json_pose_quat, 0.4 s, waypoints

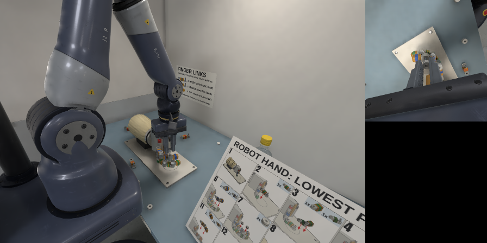R 334 23 136, 1 0 -100, -97 23 -1, 14. Base. Camera 37 -369 500, 60 66 -46, 75 -66 3
{"arm": {"position": [0.334, 0.023, 0.136], "rotation": [0.003, -0.619, 0.786, -0.003], "gripper": 0.014}, "base": [0.000, 0.000, 0.000]}

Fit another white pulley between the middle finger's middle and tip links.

{"arm": {"position": [0.334, 0.023, 0.134], "rotation": [0.005, -0.619, 0.786, -0.004], "gripper": 0.000}}
